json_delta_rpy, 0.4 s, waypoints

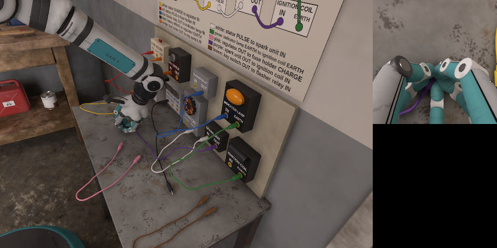R 566 -63 18, -23 45 -86, 97 20 -16, 9, tips 0 -12 144, 9 -3 143, 6 9 143, -6 14 145, -13 -8 144. Base. Camera 216 -711 553, 59 55 -59, 71 -71 5

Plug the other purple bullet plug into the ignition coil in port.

{"arm": {"position": {"x": -0.6, "y": -0.2, "z": 2.2}, "rotation": {"roll": -0.1, "pitch": -0.3, "yaw": 0.0}, "grip": 0.00, "thumb": {"thumb_x": 0.0, "thumb_y": 3.2, "thumb_z": -1.6}, "index": {"index_x": -5.4, "index_y": 1.8, "index_z": -3.3}, "middle": {"middle_x": -3.0, "middle_y": -4.2, "middle_z": -3.0}, "ring": {"ring_x": 2.8, "ring_y": -9.2, "ring_z": -4.7}, "little": {"little_x": 7.3, "little_y": 6.1, "little_z": -4.5}}, "base": {"forward": -0.2, "left": 0.1, "turn_left": 0.0}}
